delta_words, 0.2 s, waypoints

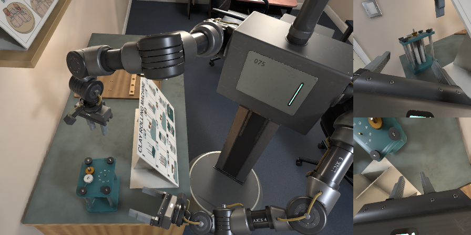R -231 711 519, -1 100 -1, -92 0 39, 41. L -68 799 296, -95 0 30, 26 50 83, 110. Base. Camera 920, 5 77 64, 100 -7 0

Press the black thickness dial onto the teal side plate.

R right 1 down 4 away 45 tipaway 1 cw 10 L away 1 B500500500
